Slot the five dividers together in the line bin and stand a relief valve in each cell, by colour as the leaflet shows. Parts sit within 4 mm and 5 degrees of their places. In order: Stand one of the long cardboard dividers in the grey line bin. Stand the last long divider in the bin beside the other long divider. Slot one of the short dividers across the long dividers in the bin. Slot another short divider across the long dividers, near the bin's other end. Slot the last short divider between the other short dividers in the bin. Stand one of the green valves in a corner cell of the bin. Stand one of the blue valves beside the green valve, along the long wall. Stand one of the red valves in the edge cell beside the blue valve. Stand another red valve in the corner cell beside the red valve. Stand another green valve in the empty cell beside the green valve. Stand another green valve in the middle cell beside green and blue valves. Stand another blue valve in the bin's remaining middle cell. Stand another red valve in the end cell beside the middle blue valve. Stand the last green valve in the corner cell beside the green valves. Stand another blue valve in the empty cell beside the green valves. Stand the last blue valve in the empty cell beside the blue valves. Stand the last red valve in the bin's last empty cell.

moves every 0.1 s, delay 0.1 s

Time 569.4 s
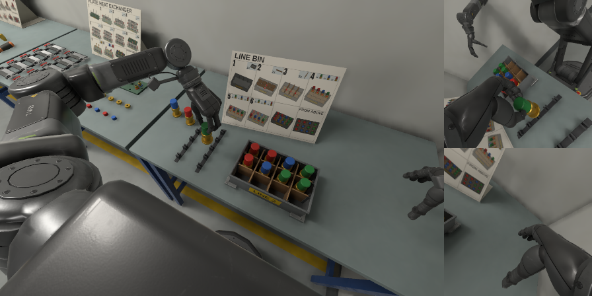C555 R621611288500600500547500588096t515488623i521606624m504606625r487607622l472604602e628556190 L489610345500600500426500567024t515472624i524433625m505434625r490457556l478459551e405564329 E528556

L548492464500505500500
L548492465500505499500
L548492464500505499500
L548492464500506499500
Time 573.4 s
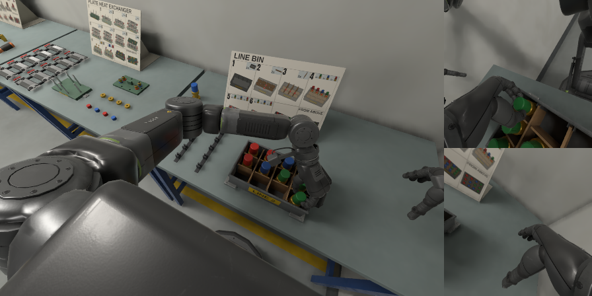C555 R621611289500600500547500588096t515488623i521606624m504606625r487607622l472604602e627556190 L558633295500600497448503585024t515472624i524433625m507434625r490457556l478459551e472584333 E528556

Le501496502
hold
hold
hold
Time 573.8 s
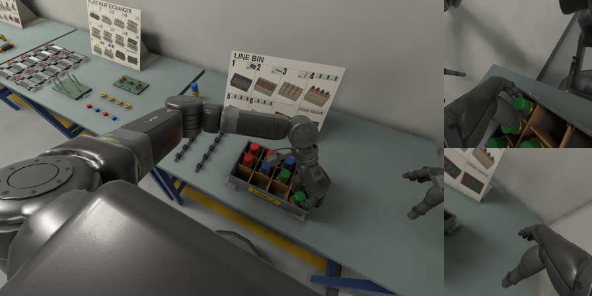C555 R621611289500600500547500588096t515488623i521606624m504606625r487607622l472604602e627556190 L558633295501600497448503585024t515472624i523433625m507434625r490457556l478459551e472583333 E528556

L500499499t502482494i498510497m500508496
L500500498t500494498i499504499m500503499
L500499498t500501500i500499500m500499500
L499497498t500501500m500498500
L499492499t500501500i500498500m500498500
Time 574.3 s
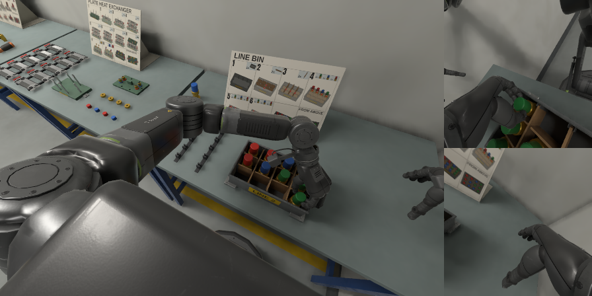C555 R621611289500600500547500588096t515488623i521606624m504606625r487607622l472604602e627556190 L558633295501600497448503585028t515475624i523431625m507433625r490457556l478459551e472583333 E528556

L497487501500499500500t500501500i500498500m500498500
L491480507500497500500t500506500i500494500m500495500r500501501l500501501
L482478516500495500500t500507500m500494500r500501502l501503503
L469483528500492500500t500505500i500497500r500502506l500501504
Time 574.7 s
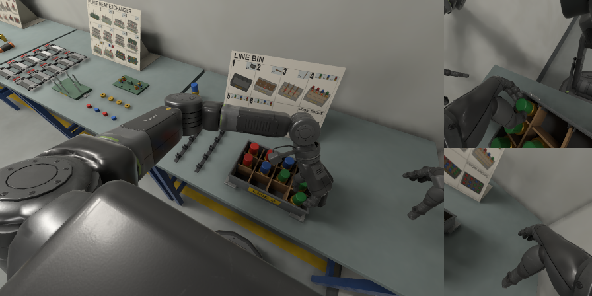C555 R621611289500600500547500588096t515488623i521606624m504606625r487607622l472604602e627556190 L557627296501600497445503584036t515478624i523427625m507429625r490457556l478459551e469581336 E528556

L458491537500489500500r500501504l501501503
L453496541500488500500r500501507l501500506e444494508
L453498542500488500500r500501505e445491505
L453498542500489501500r500501503
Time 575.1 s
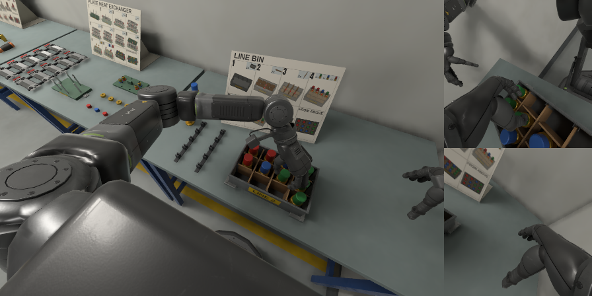C555 R621611289500600500547500589096t515488623i521606624m504606625r487607622l472604602e627556190 L541624311501600497434503575042t515482624i523425625m507425625r490459563l479461557e448578339 E528556

L454499541500489501500r500500501
L454499541501489500500
L454499542501489500500
L454498542500489501500
